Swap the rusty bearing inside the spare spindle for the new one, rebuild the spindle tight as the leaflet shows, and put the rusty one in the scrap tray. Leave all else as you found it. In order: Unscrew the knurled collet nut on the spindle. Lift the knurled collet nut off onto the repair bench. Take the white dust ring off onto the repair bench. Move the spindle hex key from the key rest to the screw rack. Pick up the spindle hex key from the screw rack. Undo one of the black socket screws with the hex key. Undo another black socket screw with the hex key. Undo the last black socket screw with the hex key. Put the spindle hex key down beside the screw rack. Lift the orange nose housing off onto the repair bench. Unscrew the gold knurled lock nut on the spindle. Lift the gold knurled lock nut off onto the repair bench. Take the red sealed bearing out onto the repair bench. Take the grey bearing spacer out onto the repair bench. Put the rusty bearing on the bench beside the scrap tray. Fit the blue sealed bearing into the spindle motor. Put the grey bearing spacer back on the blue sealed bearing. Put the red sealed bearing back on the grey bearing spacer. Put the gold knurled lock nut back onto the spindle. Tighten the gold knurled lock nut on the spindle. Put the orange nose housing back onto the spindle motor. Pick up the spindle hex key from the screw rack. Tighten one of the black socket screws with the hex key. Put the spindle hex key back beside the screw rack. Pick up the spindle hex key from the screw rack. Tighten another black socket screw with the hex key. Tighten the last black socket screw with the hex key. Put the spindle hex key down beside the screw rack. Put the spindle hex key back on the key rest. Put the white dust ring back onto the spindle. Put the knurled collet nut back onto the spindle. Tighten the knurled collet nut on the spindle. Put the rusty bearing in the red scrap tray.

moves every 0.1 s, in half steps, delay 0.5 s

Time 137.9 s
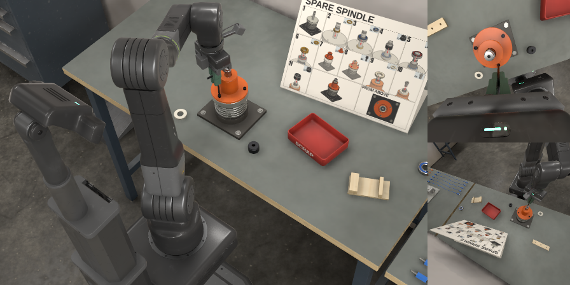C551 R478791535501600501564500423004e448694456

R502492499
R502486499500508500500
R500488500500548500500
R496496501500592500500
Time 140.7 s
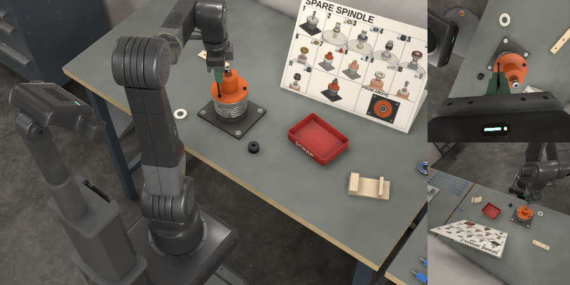C551 R480789536499600500517500598004e448694457

hold
R502500499500500500500
R502500499
R500506500
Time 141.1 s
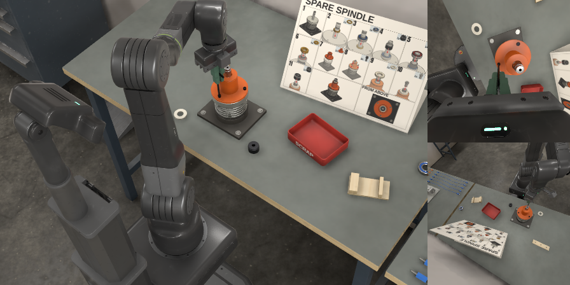C551 R480789535499600500584500555004e448694456

R500512500500492500500
R503510500500452500500
R504504502500408500500
R503500503500386500500
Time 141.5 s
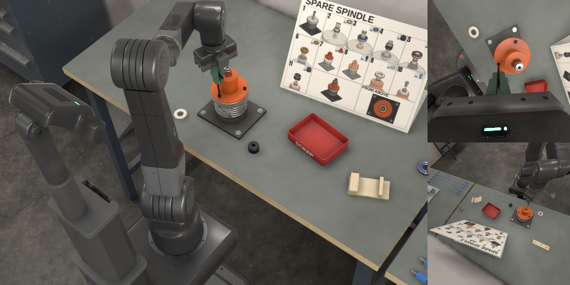C551 R480789535500600501586500551004e448694456

R503500503500382500500
R501500504500380500500
R500500503500380500500
R500500503500382500500
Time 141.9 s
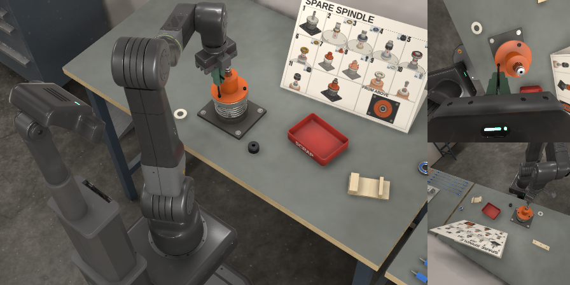C551 R480791535499600501571500570004e448694457

R500500503500382500500
R497500503499382498500
R496500501499382498500
R496500501500382500500
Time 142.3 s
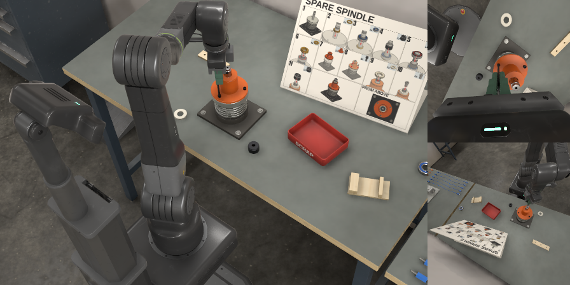C551 R480791536499600500491500600004e448694458

R497500500500382500500
R496500498500380500500
R496500498500380500500
R496500495500382500500
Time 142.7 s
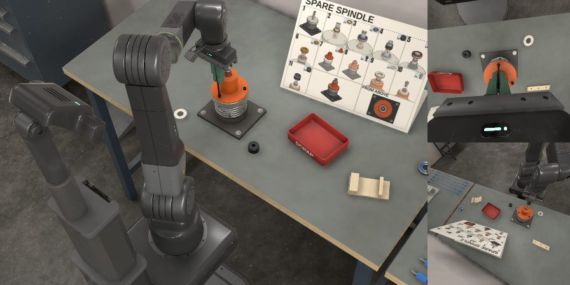C551 R480791537500600499418501557004e448694459

R496500495500382500500
R498500494500382500500
R498500494500382500500
R500500494500382500500
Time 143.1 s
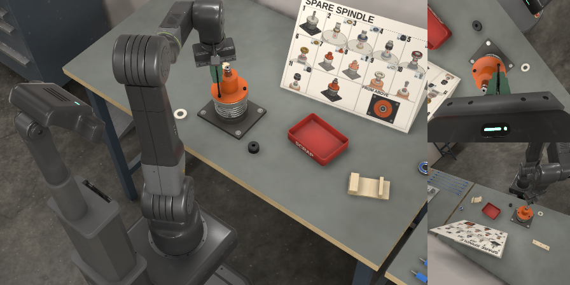C551 R479791537500600499404500472004e448694459

R500500494500380500500
R502500493500380500500
R503500495502382499500
R503500495502382499500
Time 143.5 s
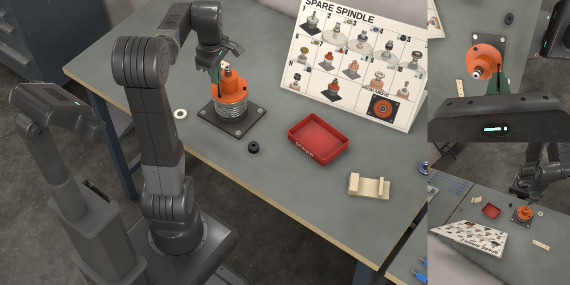C551 R478791536500600500460500408004e448694458

R505500496499390498500
R503500497499430498500
R502500499500474500500
hold
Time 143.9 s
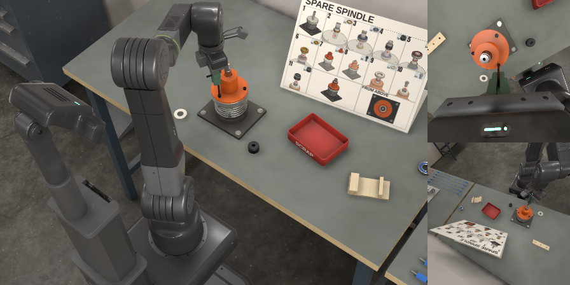C551 R478791535500600501546501411004e448694456

hold
R500492500
R500486500500508500500
R500488500500542500500
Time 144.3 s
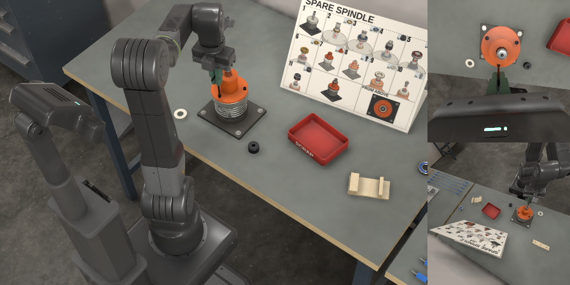C551 R479791535500600501590500456004e448694456

R497496500500578500500
R497500503500594500500
R497500503500598500500
R500498503500598500500
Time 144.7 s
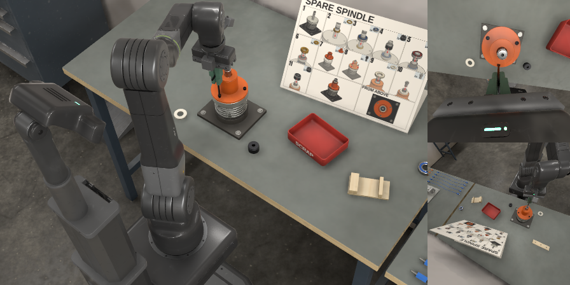C551 R479790535500600501590500456004e448694456

R500498503500592500500
R498500501500558500500
hold
R500500497500504500500
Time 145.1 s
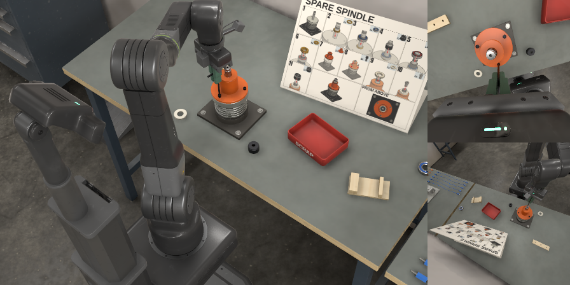C551 R478789535500600501559500420004e447694455

hold
hold
R500506500
R500514500500494500500
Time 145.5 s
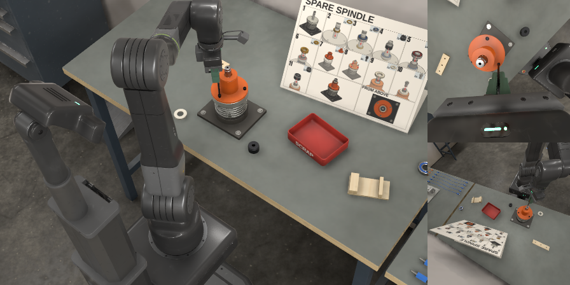C551 R478789536501600500502500400004e448694456

R499510498500472500500
R500502497500450500500
R500500497500440500500
R502500496500442500500
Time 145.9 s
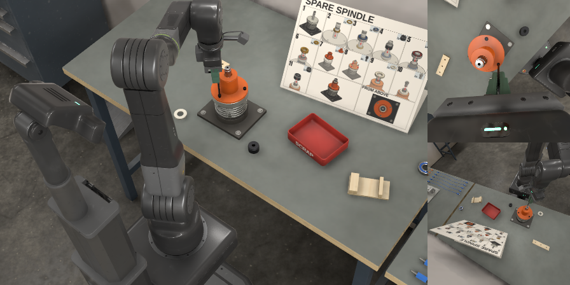C551 R478789536501600500501500400004e448694456

R500500497500462500500
hold
R500500500
hold
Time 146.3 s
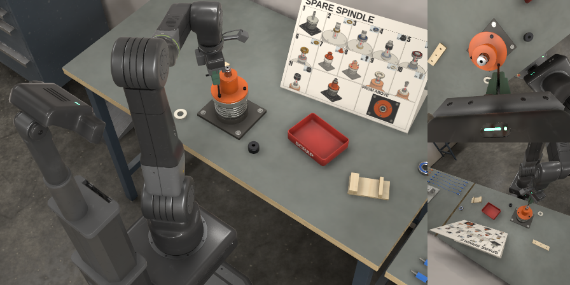C551 R478791536501600500526500403004e448694457

R502498499500504500500
R502486499500518500500
R506472498500538500500
R513472497500566500500
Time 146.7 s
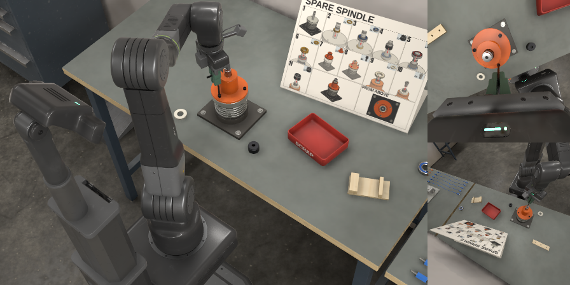C551 R478791535501600500547500412004e448694456

R519480497500588500500
R521488498500598500500
R520492496499600498500
R520494496499600498500
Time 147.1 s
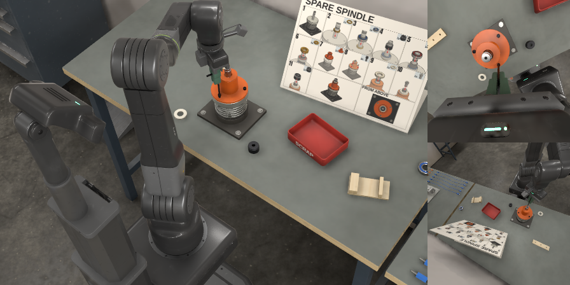C551 R478789535501600500538500408004e448694456

R520494496500598500500
R519494497500598500500
R519494497500600500500
R519496497500600500500
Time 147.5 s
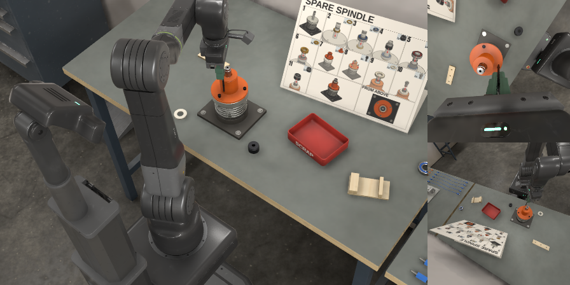C551 R482785535501600500474500403004e448694455

R517498499500600500500
R517498499500600500500
R517496499500600500500
R517496501500600500500
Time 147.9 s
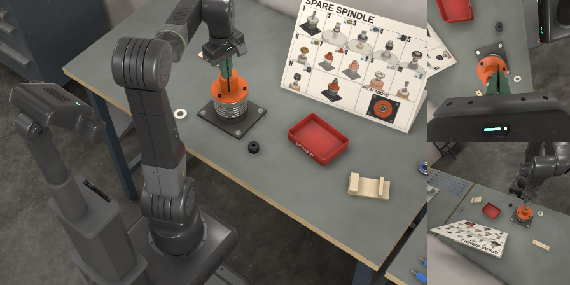C551 R486784534500600499416500446004e448694456

R517498501500600500500
R517500501500600500500
R517498501500600500500
R517498504499600498500
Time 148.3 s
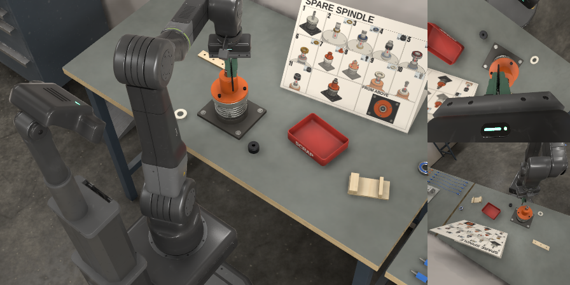C551 R490783534499600499402500518004e449694458

R518500506499600498500
R516504510502600499500
R513504512502600499500
R509506514500600500500
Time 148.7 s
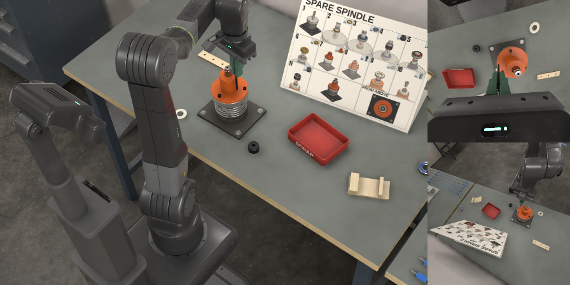C551 R494783535499600500440500580004e450694459

R506510516500600500500
R501514517502600499500
R499518514502596499500
R498522510500582500500
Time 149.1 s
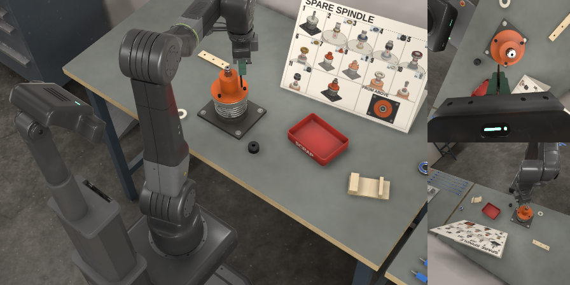C551 R497784537499600500510500599004e452695462

R498524504501562502500
R498516501503534500500
hold
hold
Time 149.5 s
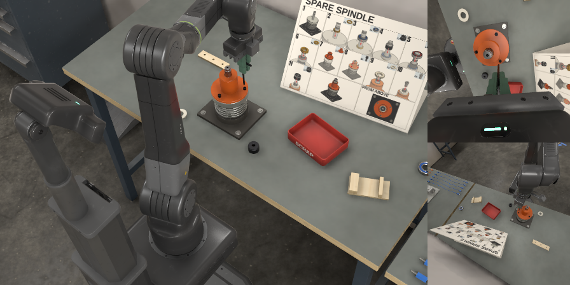C551 R498786540500600501575500566004e453695466

hold
hold
R500508497497500500500
R500514497497492500500
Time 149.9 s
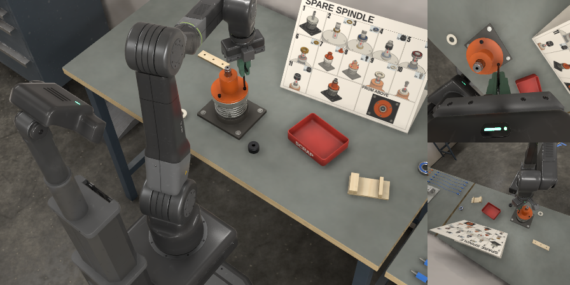C551 R498790542500600501594500534004e454696468

R503512500498452501500
R503504500500408500500
R504502502500386500500
R503502503500380500500
R503502503500380500500
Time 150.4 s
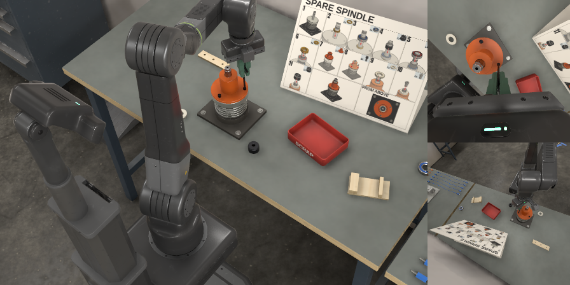C551 R498791541500600501594500534004e454696468

R501502504500380500500
R500502503500380500500
R498502504500378500500
R498502504502378499500
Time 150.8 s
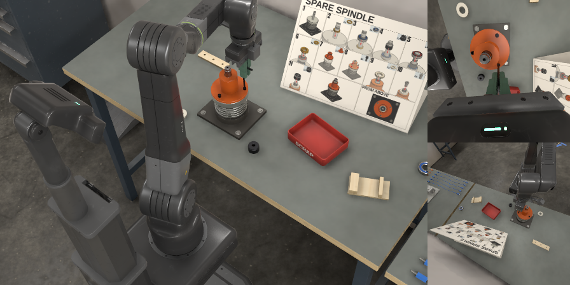C551 R499792542499600500552500585004e455696470

R497500503500380500500
R497500503500380500500
R496500501500380500500
R494500500502382499500
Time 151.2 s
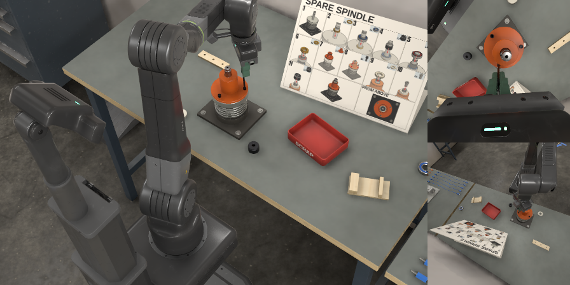C551 R499792543499600499467500594004e455697471

R496500498502382499500
R496500498500380500500
R497500497500380500500
R496500495500382500500
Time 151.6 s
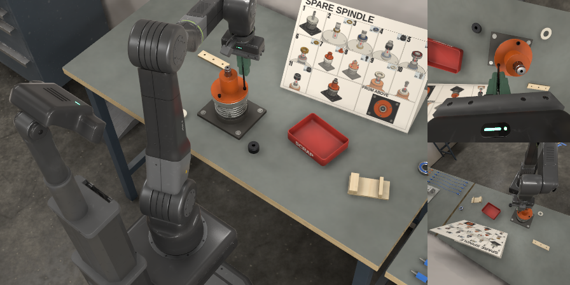C551 R498792544500600499406500533004e455697471

R498500494500382500500
R498500494500380500500
R499500493500380500500
R500500494500382500500
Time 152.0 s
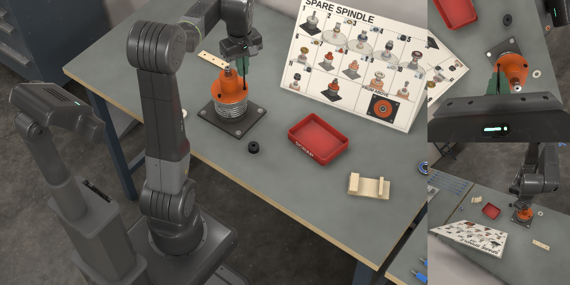C551 R497792544500600499415500447004e454696471

R500500494500382500500
R503500495500380500500
R503500495500388500500
R502500496500430500500
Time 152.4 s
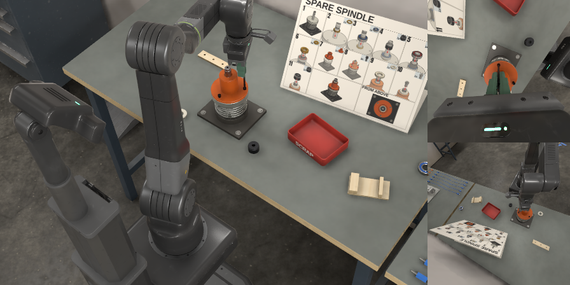C551 R497792543500600500487500401004e454696470

hold
R500500497500496500500
hold
hold
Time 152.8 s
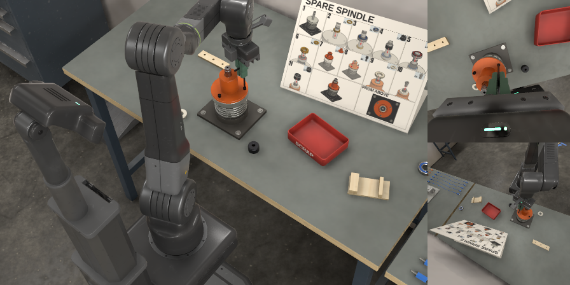C551 R497792542500600500568500427004e454696469

R500494500
R500488500500508500500
R498488501500550500500
R496494501502594499500
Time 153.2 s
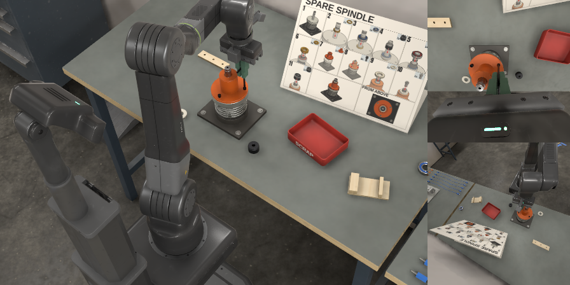C551 R497792542500600500582500442004e454696469

R497498503500614500500
R498498504500616500500
R500500503500618500500
R500500503500618500500
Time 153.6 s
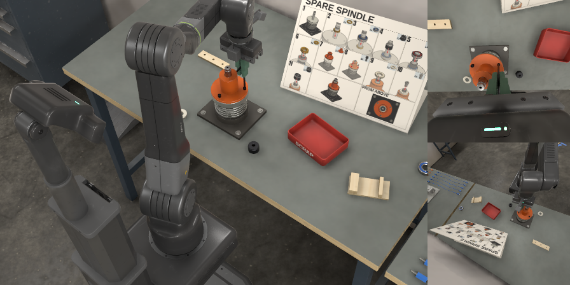C551 R497791542500600500580500441004e454696468

R501498504500618500500
R503498503500618500500
R504498502500618500500
R504500502500620500500
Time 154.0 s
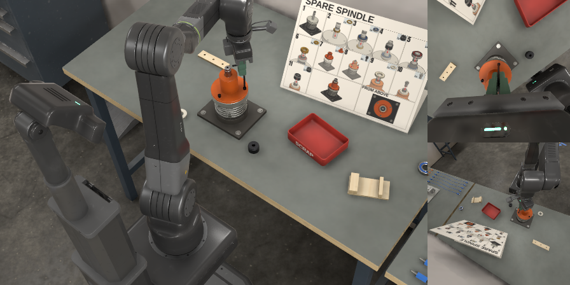C551 R497790543500600500506500400004e454696469

R504500499500620500500
R504500499500618500500
R505498496500618500500
R505498496500618500500
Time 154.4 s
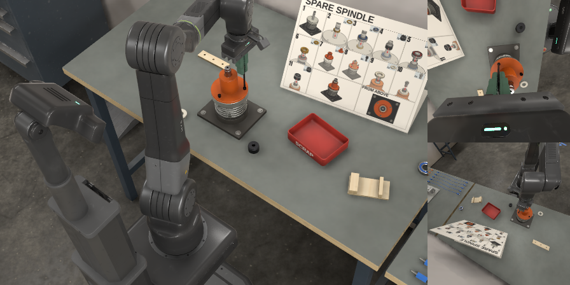C551 R497790544500600500427500432004e454696470

R505498496500618500500
R503500495500618500500
R502500496500620500500
R500498494500620500500
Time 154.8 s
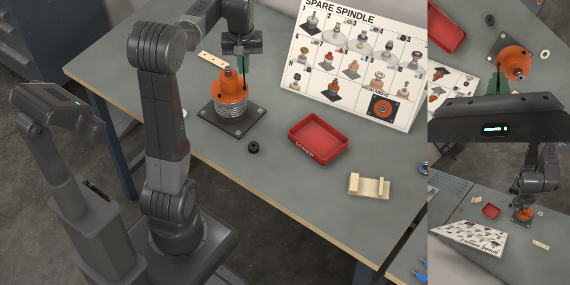C551 R498790544500600500401500514004e454696470

R499498493500618500500
R499498493500618500500
R499500493500618500500
R498500494500618500500
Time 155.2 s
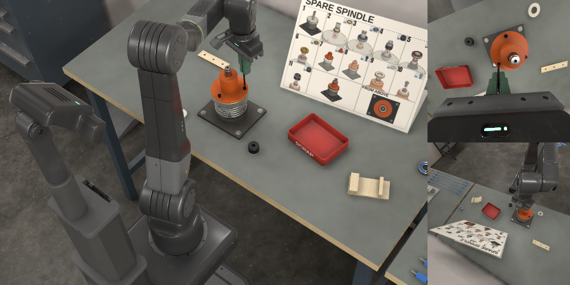C551 R499790543500600499448500585004e455696471

R496498495502618499500
R496498495502610499500
R496498495500570500500
R499500498500526500500
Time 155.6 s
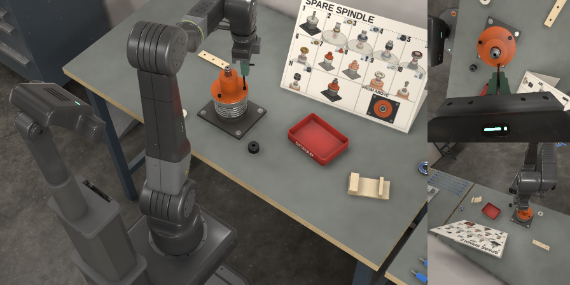C551 R499790542499600500533501594004e455696470

hold
hold
R499506498500500500500
R499512498500492500500
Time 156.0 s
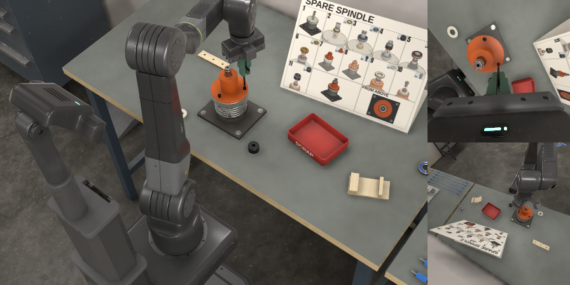C551 R499790542500600501588500547004e454696468

R500510500500452500500
R503502500500408500500
R503500503500386500500
R503500503500380500500
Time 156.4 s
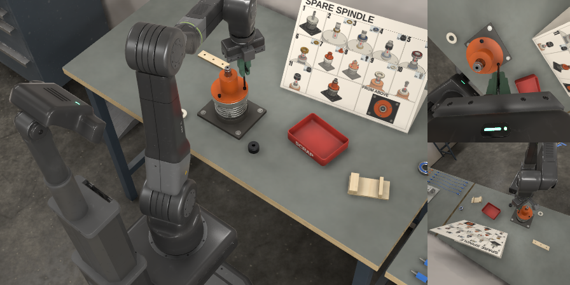C551 R498790542500600501593500536004e454696468

R501500504500380500500
R500500503500382500500
R500500503500382500500
R498500504500382500500
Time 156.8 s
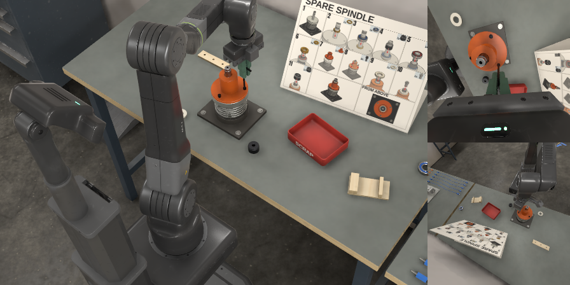C551 R499792542499600500568500574004e454696469

R497500503500382500500
R497500503500382500500
R496500501500382500500
R496500501500380500500
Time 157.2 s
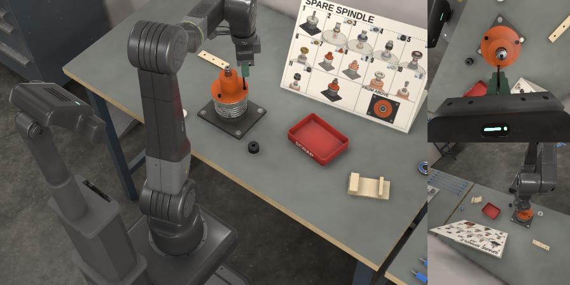C551 R499792543500600500486500599004e455696470

R494500500500380500500
R494500500500382500500
R495500497500382500500
R495500497500382500500
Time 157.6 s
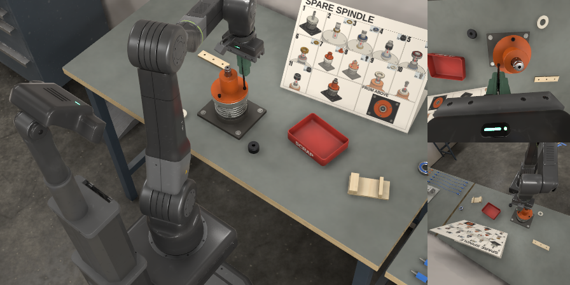C551 R499792544500600499421500561004e455697471

R496500495500382500500
R496500495498382501500
R498500494500382500500
R499500493501380502500
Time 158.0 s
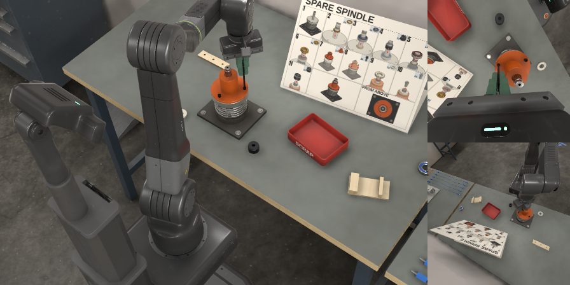C551 R497792544501600499406500467004e454696471

R499500493501380502500
R500500494500382500500
R500500494500382500500
R503500495500390500500
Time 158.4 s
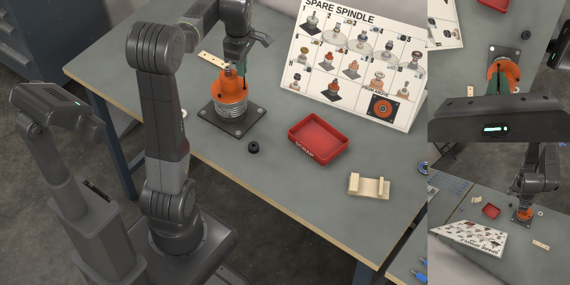C551 R497792543501600499465500406004e454696470

R502500496500430500500
hold
R499500498500496500500
hold
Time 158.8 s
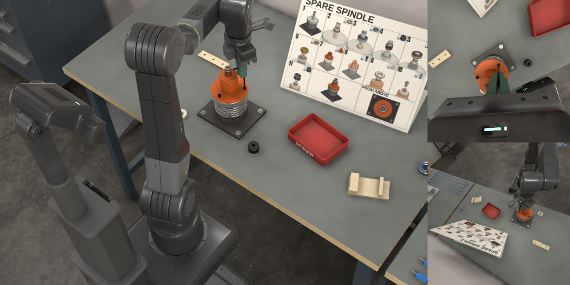C551 R497792542501600501551500414004e454696468

hold
R499492498
R499486498498508501500
R498486501500550500500
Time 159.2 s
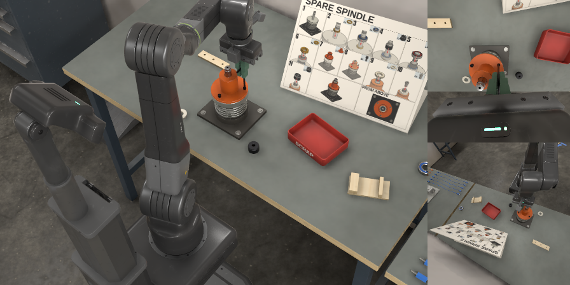C551 R497792542501600501582500442004e454696468

R497496503500594500500
R497500503500614500500
R498500504500616500500
R500498503500618500500
R500498503500618500500
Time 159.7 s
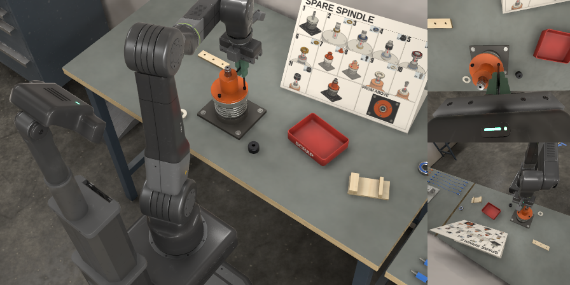C551 R497790542500600500580500441004e453696468

R503498503500618500500
R503500503500618500500
R503500503500618500500
R504498502500618500500
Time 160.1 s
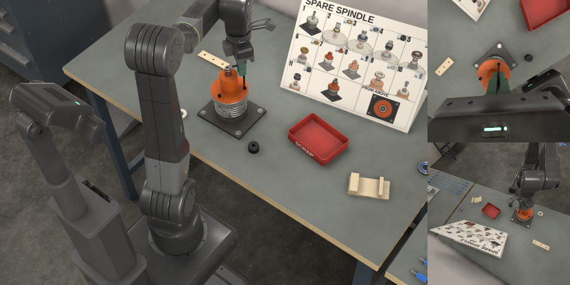C551 R496790542501600500516500401004e453696468

R504498499500620500500
R504500499500620500500
R506500498500618500500
R505498496500618500500
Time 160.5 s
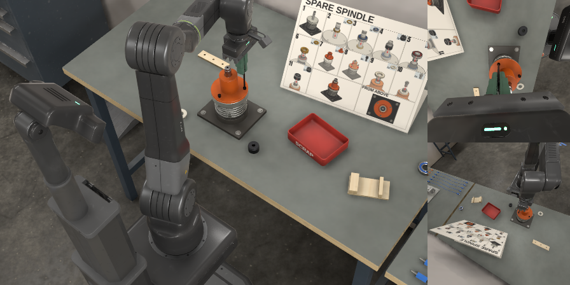C551 R497790543500600500434500425004e454696469

R503498495500618500500
R503498495500618500500
R503500495500618500500
R500500494500618500500
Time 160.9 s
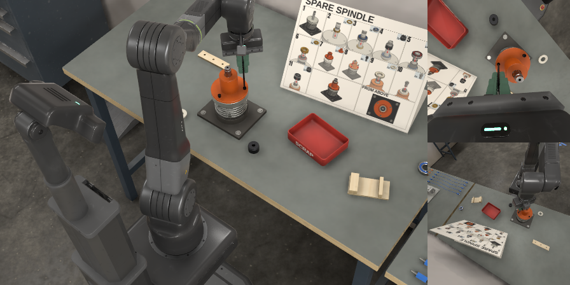C551 R498790544500600499400500503004e454696470

R499498493500620500500
R499498493500620500500
R498498494500618500500
R498500494500618500500
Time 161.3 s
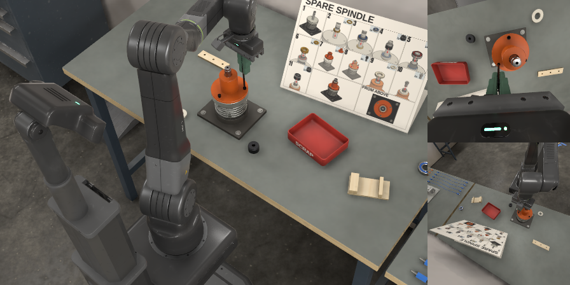C551 R499790543500600499430500572004e455696470

R496500495502618499500
R496498495499610498500
R497498497500570500500
R499500498500526500500
